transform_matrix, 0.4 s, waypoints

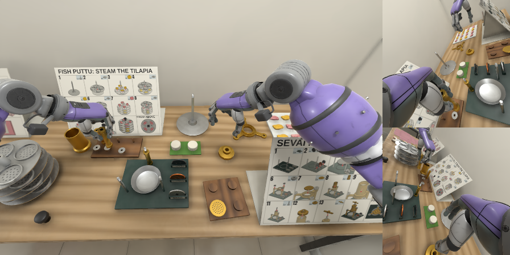R 451 -102 234, 0 0 -100, 65 76 0, 60, tips 15 10 124, 24 85 125, 7 85 125, -10 40 66. L 438 271 209, 0 0 -100, -67 74 0, 8, tips 15 -33 125, 25 -56 127, 6 -56 125, -10 -43 55. Base. Head 0 48. Camera 98 0 621, 67 0 -74, 0 -100 0
right matrix: -0.764 0.645 0.001 0.451 0.645 0.764 0.001 -0.102 0.000 0.002 -1.000 0.234; gripper: 0.060; thumb: 0.015 0.010 0.124; index: 0.024 0.085 0.125; middle: 0.007 0.085 0.125; ring: -0.010 0.040 0.066
left matrix: -0.743 -0.670 0.002 0.438 -0.669 0.743 0.004 0.271 -0.004 0.001 -1.000 0.209; gripper: 0.008; thumb: 0.015 -0.033 0.125; index: 0.025 -0.056 0.127; middle: 0.006 -0.056 0.125; ring: -0.010 -0.043 0.055
base: 0.000 0.000 0.000
head: -0.001 0.838

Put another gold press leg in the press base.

right matrix: -0.764 0.645 0.002 0.451 0.645 0.764 0.000 -0.102 -0.001 0.001 -1.000 0.234; gripper: 0.059
left matrix: -0.967 -0.254 -0.002 0.373 -0.254 0.967 -0.001 0.243 0.002 -0.001 -1.000 0.203; gripper: 0.000; thumb: 0.017 -0.047 0.121; index: 0.022 -0.047 0.123; middle: 0.006 -0.051 0.123
head: -0.001 0.837
